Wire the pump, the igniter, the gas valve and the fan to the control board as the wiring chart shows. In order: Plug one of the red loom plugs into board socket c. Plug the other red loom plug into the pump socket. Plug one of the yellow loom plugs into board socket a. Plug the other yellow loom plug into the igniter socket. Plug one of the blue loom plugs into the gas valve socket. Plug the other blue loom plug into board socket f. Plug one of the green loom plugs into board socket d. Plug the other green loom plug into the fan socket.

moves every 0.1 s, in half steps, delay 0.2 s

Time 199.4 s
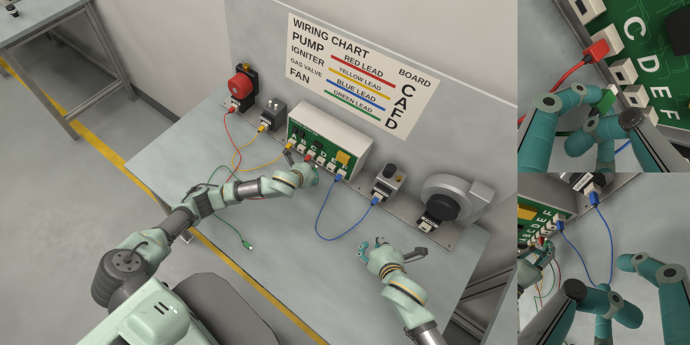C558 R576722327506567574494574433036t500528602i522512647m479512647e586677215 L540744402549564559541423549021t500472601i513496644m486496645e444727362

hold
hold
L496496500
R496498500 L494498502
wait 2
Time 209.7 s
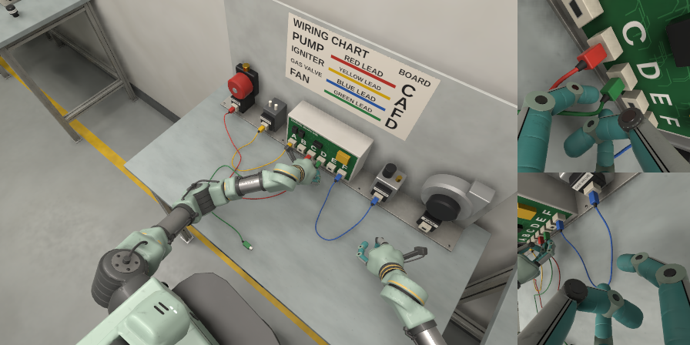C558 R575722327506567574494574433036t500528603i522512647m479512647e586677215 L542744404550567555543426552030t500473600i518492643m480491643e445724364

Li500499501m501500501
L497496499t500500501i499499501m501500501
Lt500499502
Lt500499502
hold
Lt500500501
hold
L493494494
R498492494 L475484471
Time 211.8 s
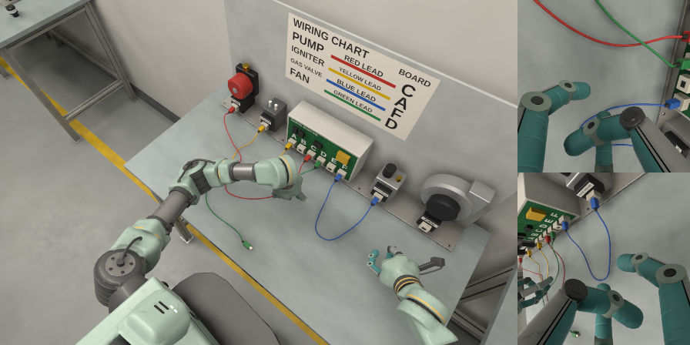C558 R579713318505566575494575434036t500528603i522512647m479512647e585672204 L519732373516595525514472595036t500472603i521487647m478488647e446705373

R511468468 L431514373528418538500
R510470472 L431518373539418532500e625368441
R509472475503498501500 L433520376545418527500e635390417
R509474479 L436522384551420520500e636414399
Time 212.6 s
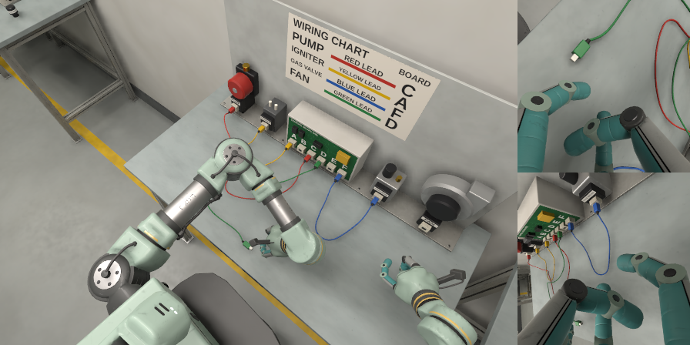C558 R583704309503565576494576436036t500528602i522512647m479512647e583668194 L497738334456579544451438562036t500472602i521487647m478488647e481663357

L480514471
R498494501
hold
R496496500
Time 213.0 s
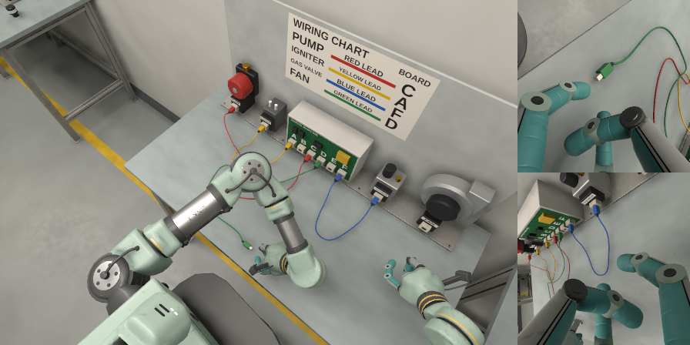C558 R585703309503565576494576436035t500528603i522512647m479512647e583668194 L493741327449573545445432548036t500472603i521487647m478488647e488662350

R497496499501500502500
hold
hold
hold
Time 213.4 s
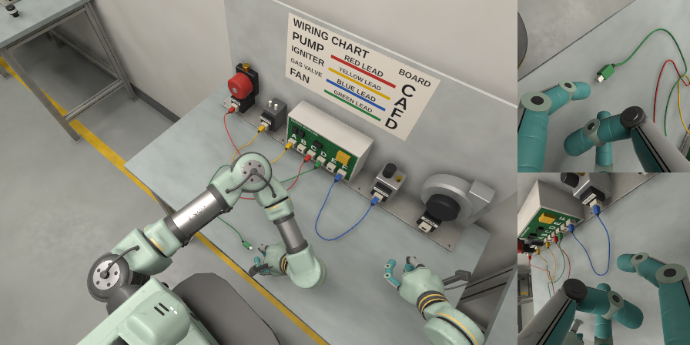C558 R584703309503565576494576436036t500528602i522512647m479512647e583668193 L493741327449573545445432548036t500472602i521487647m478488647e488662350

hold
hold
R496498500
hold
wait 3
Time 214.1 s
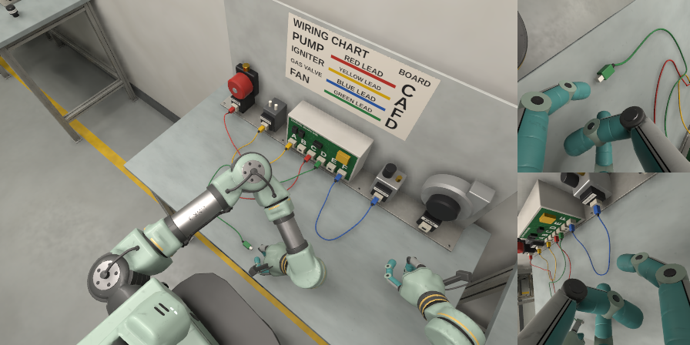C558 R585703308502564576493576436036t500528602i522512647m479512647e583668193 L493741327449573545445432548036t500472602i521487647m478488647e488662350

L478508520
L457520537
L439538553e451542559
L436552556500502500500
L448558547
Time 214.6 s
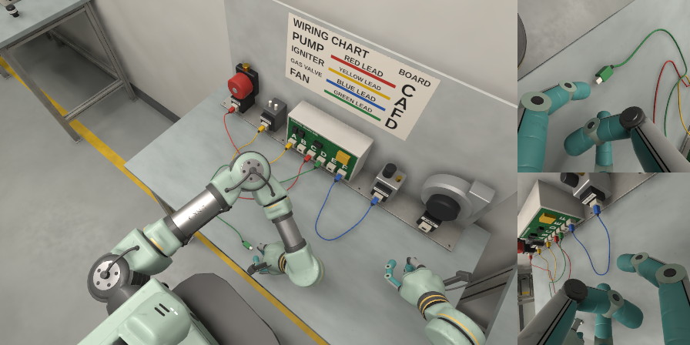C558 R585703308502564576493576436036t500528603i522512647m479512647e583668193 L491743329449573545445432548036t500472603i521487647m478488647e486663352

L463556532
L479540517
hold
hold
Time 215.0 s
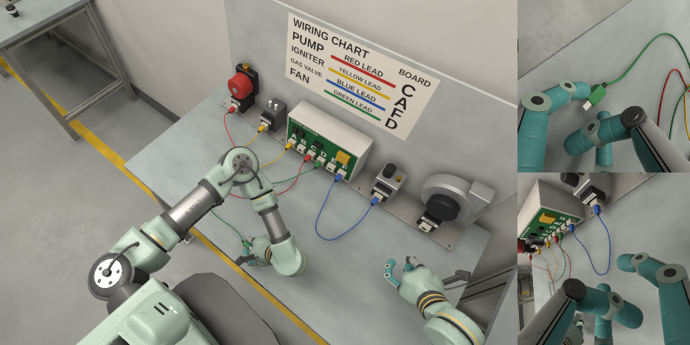C558 R584703309502565576493576436036t500528603i522512647m479512647e583669193 L483751337449573545445432548036t500472603i521487647m478488647e479671360

hold
Lm500499500
hold
Li492504501m509504500
Li493504501m507503501
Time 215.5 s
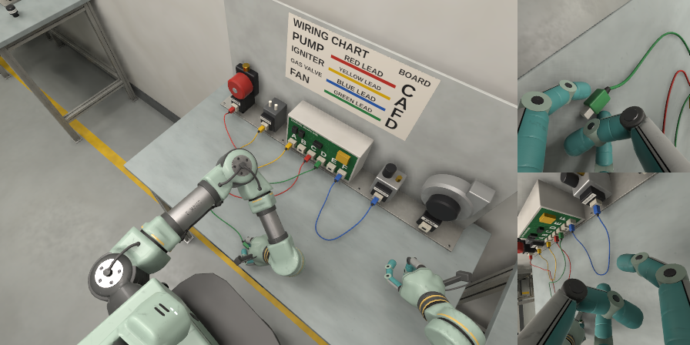C558 R585703308502564576493576436036t500528602i522512647m479512647e583669193 L482754338449573545445432549036t500472602i521488647m479488647e478674361

hold
hold
L497498499i498501500m502501500
Li497502500m503501500
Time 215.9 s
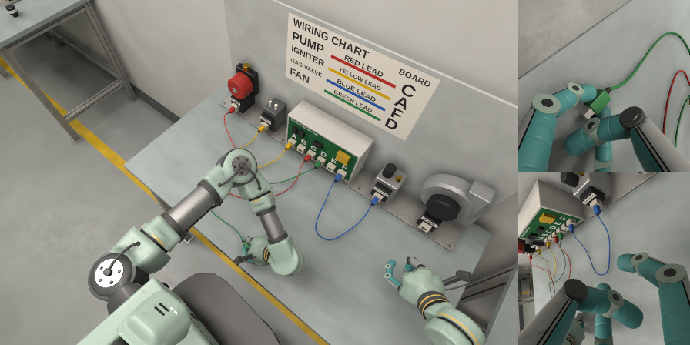C558 R585703309502564576493576436035t500528603i522512647m479512647e583669193 L482754338449573545445432549027t500472603i515491648m485491648e478674361

Li496502500m504502500
hold
hold
Li496501499m504500499
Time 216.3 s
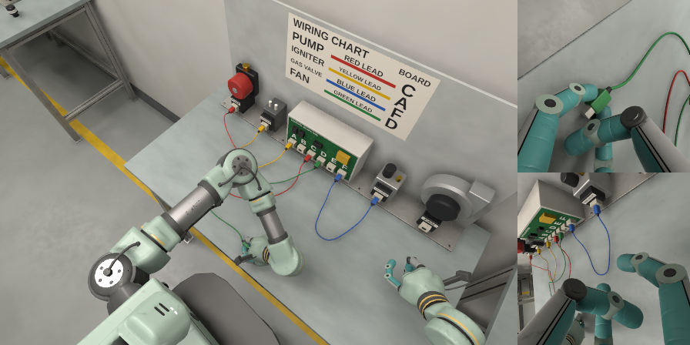C558 R585703308502564576493576436036t500528602i522512647m479512647e583669193 L482754338449573545445432548026t500472602i515492649m485492649e478674361

hold
hold
Li487506495m513507495
Li486506494m513507494
hold
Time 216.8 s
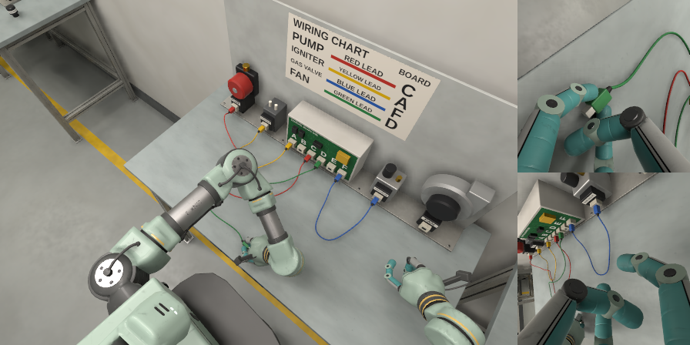C558 R585703308502564576493576436036t500528603i522512647m479512647e583669193 L482754338449573545445432548025t500472602i514493649m486492649e478674361

Li487502495m512502495
Li488501495
hold
hold
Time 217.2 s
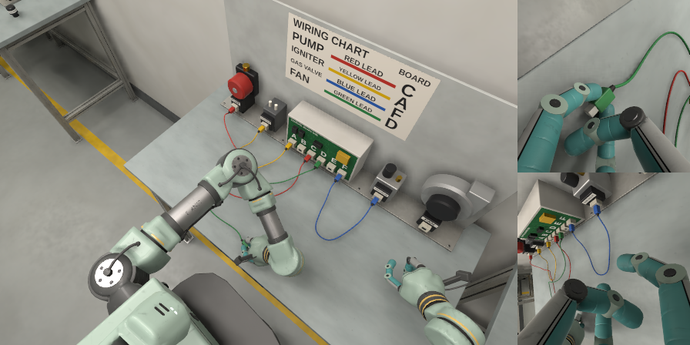C558 R585703308502564576493576436035t500528603i522512647m479512647e583669193 L482754338449573545445432548022t500472603i513496648m486496648e478674361

hold
hold
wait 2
R497496503501498497500 L518464497
R498498505 L541434494497496497500
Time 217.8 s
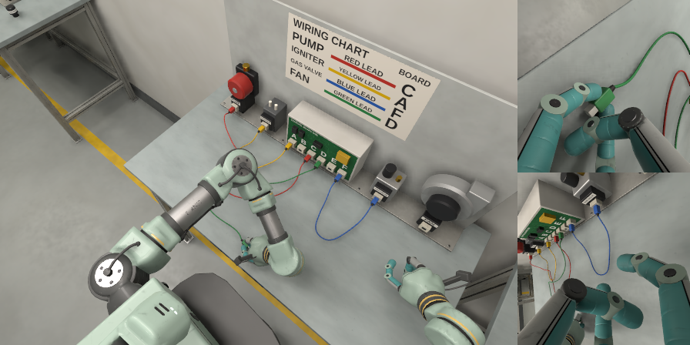C558 R585703308502564576493576436036t500528603i522512647m479512647e583669193 L482754338449573545445432549022t500472603i513496648m486496648e478674361

R500498506 L568420481481480490500e494446502
R500500506 L582432469461460483500
R501500508 L594452460443444478500
R500502511 L601468457436436474500
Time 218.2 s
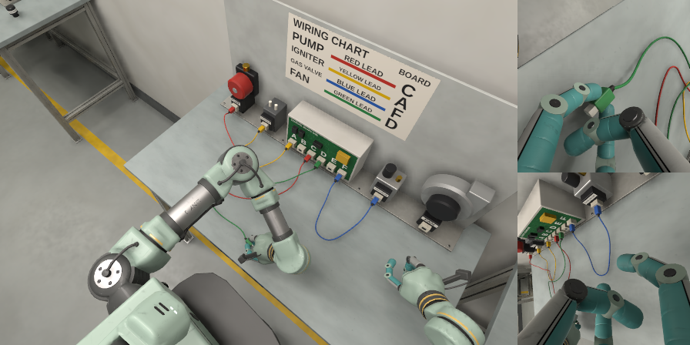C558 R585703309502564577495577436036t500528603i522512647m479512647e583669194 L487747337449575543443433549022t500472602i513496648m486496648e479667360

R500504511 L609476456435434472500
R499504509 L615482453434434471500
R499504507 L623482457434432471500e482574514
R499504507 L628482459434432471500e488582507
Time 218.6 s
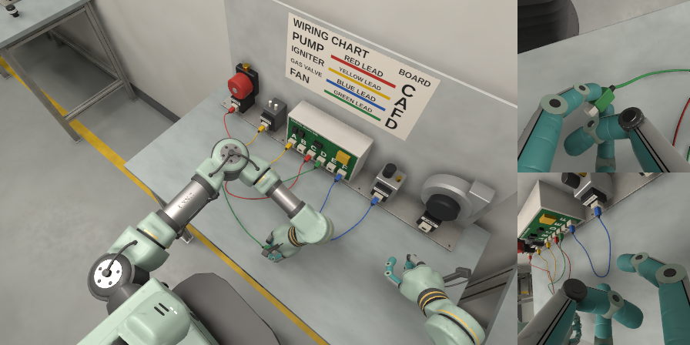C558 R585704311502564577495577436035t500528603i522512647m479512647e584669195 L502742329452588502422456545022t500472603i513496648m486496648e474669364

R497506510e503502514 L633478466432432471500
R497504510 L637476470432432471500
R497504510 L640472478432432469500
R497504510 L642470483433432469500e505596476
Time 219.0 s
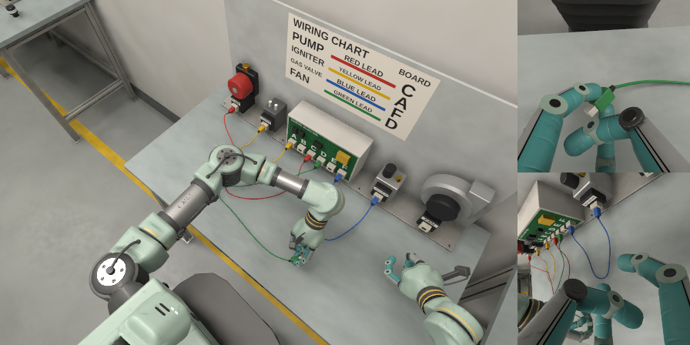C558 R586705312502564577495577436036t500528602i522512647m479512647e584669197 L526738321476584452403484520022t500472602i513496648m486496648e471683366

R499504507 L642466494434432471500e509610464
R499502507 L642462505434432471500e515616451
R498502505 L638458515432432471500e520610442
R498502505 L633456526432432471500e521600435
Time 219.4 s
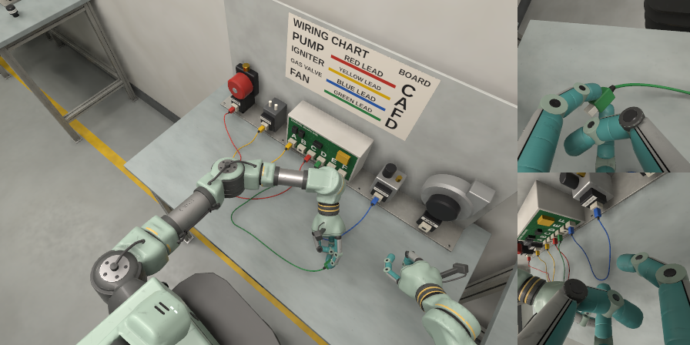C558 R586706313502564577495577436035t500528603i522512647m479512647e584670198 L549733317511563423401501487022t500472603i513496648m486496648e472698362

R496502506 L625456536433432473500e521586435
R496502506 L613456545436434474500e520572438
R496502506 L592460547443440478500
R496502506 L567466544453450480500
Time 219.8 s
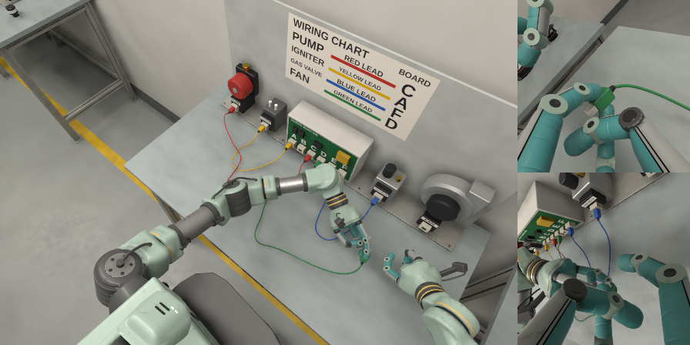C558 R586707314502564577495577436036t500528602i522512647m479512647e585670198 L569726321542533416410505457022t500472602i513496648m486496648e474709355

L540476529469466487500
hold
hold
hold
